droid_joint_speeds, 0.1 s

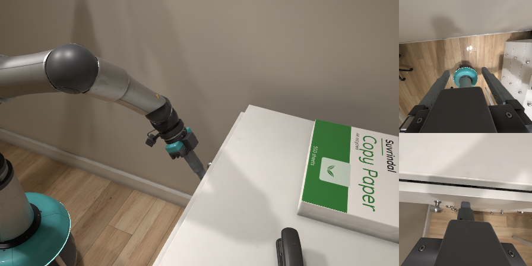R joints 11 116 -59 105 62 -47 116, 191 -643 85, 0 -57 -82, -100 0 0, 0. L joints 121 -12 -89 23 108 -115 39, 461 -40 397, 0 0 -100, 0 -100 0, 80. Torso joints 84. Camera -414 -883 802, 70 29 -65, 40 -92 1

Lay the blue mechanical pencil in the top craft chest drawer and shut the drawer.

[0.00, -0.01, -0.05, -0.13, 0.07, 0.10, -0.12, 1.00, 0.00, 0.04, 0.01, 0.07, 0.01, 0.01, 0.04, 0.00, 0.000]
